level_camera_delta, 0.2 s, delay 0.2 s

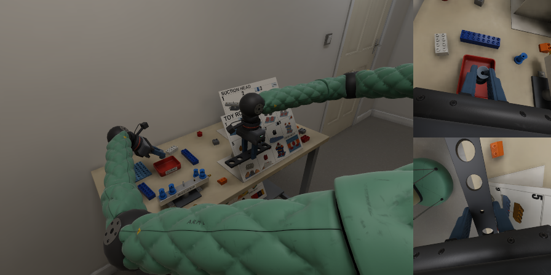R 141 513 710, 0 100 0, -57 0 82, 39. L -242 560 810, 63 68 38, 52 0 -85, 19. Base. Camera 660, -3 52 86, 100 6 0

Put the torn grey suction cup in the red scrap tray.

R500500500500500500461 L515561512500499501481 B500500500
